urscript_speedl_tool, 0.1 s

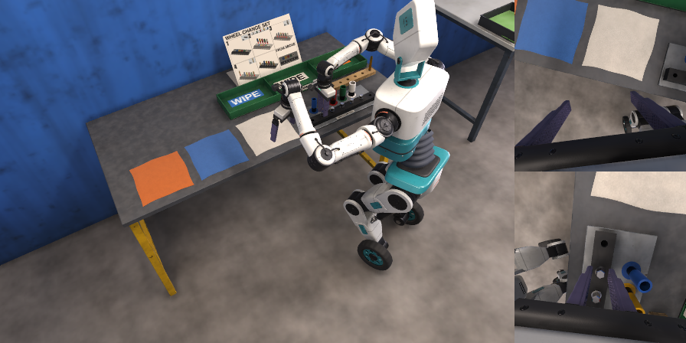R 217 1382 1569, 0 100 0, -46 0 89, 33. L 10 1245 1310, -16 98 13, 64 0 76, 128. Base. Camera 2264, -6 76 65, 100 8 0

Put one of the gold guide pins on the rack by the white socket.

speedl(in_tool([0.000, 0.000, -0.107, 0.00, 0.00, 0.00]), a=5) # right
rq_move(189) # right
speedl(in_tool([0.000, 0.000, 0.000, 0.00, 0.00, 0.00]), a=5) # left
rq_move(0) # left
set_base([0.000, 0.000, 0.00])
